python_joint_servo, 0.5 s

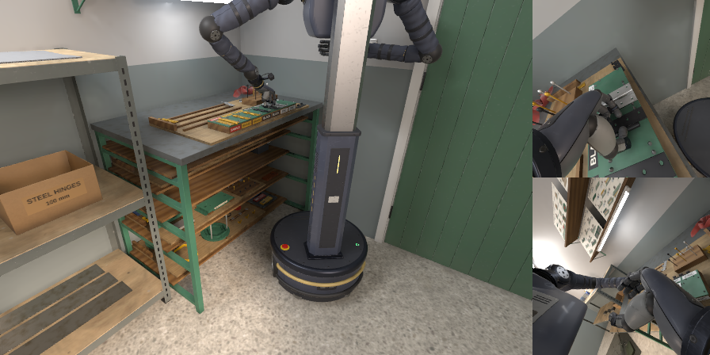R joints 6 45 -43 122 129 -50 3, 235 -6 1221, -75 66 9, 66 75 -1, 45, tips 15 17 124, 21 77 125, 4 77 125, -12 78 122, -27 80 109. L joints -24 63 -32 112 49 -17 -5, 271 255 905, -6 -13 -99, -78 62 -3, 10, tips 17 -29 107, 18 -63 109, 6 -45 63, -10 -43 56, -22 -42 51. Torso joints 935. Base. Camera -1298 386 1314, 88 -6 -46, -7 -100 1
right.servo_j([0.107, 0.787, -0.754, 2.133, 2.258, -0.870, 0.050])
right.gripper.move(0.045)
right.move_thumb(0.015, 0.017, 0.124)
right.move_index(0.021, 0.077, 0.125)
right.move_middle(0.004, 0.077, 0.125)
right.move_ring(-0.012, 0.078, 0.122)
right.move_little(-0.027, 0.080, 0.109)
left.servo_j([-0.414, 1.097, -0.563, 1.949, 0.854, -0.293, -0.094])
left.gripper.move(0.010)
left.move_thumb(0.017, -0.029, 0.107)
left.move_index(0.018, -0.063, 0.109)
left.move_middle(0.006, -0.045, 0.063)
left.move_ring(-0.010, -0.043, 0.056)
left.move_little(-0.022, -0.042, 0.051)
torso.move(0.935)
base.move(0.000, 0.000, 0.000)

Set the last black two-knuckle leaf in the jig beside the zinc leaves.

right.servo_j([0.108, 0.786, -0.754, 2.131, 2.259, -0.871, 0.050])
right.move_thumb(0.015, 0.016, 0.124)
right.move_index(0.021, 0.078, 0.126)
right.move_middle(0.004, 0.076, 0.125)
right.move_ring(-0.012, 0.077, 0.122)
left.servo_j([-0.395, 1.094, -0.574, 1.941, 0.864, -0.298, -0.100])
left.gripper.move(0.000)
left.move_thumb(0.019, -0.033, 0.105)
left.move_index(0.019, -0.058, 0.107)
left.move_middle(0.006, -0.045, 0.066)
left.move_ring(-0.010, -0.042, 0.058)
left.move_little(-0.021, -0.041, 0.053)
